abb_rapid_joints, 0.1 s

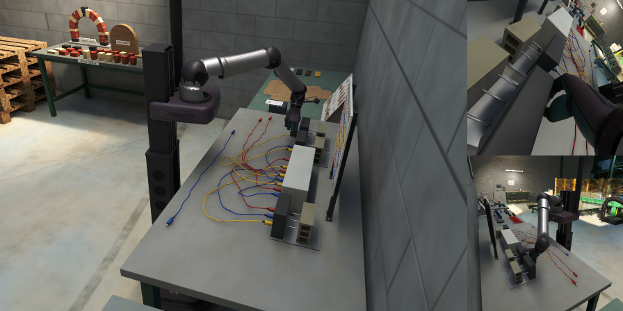R joints -30 82 25 50 132 -87 -22, 528 284 52, 0 0 -100, -15 -99 0, 12, tips 14 32 125, 23 61 125, 6 57 126, -10 43 56, -22 42 51. Torso joints 865. Base. Camera 380 -1368 855, -9 86 -51, 99 13 5
MoveAbsJ [-29.8,81.9,24.7,49.9,132.4,-87.1,-22.2], vmax, fine, tool0;
g_MoveTo 12.3;
Set_thumb [13.8,31.6,124.7];
Set_index [23.3,60.9,125.5];
Set_middle [6.2,57.0,125.9];
Set_ring [-9.8,42.8,55.7];
Set_little [-22.0,42.2,50.6];
Set_torso [865.2];
Set_base [0.0,0.0,0.0];

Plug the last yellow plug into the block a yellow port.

MoveAbsJ [-30.1,78.9,24.7,54.4,133.5,-86.6,-20.2], vmax, fine, tool0;
g_MoveTo 27.7;
Set_thumb [14.8,24.6,124.7];
Set_index [23.3,67.9,125.5];
Set_middle [6.2,67.8,125.1];
Set_ring [-9.8,39.8,58.7];
Set_little [-21.0,39.2,53.6];
Set_base [-0.2,0.0,0.0];
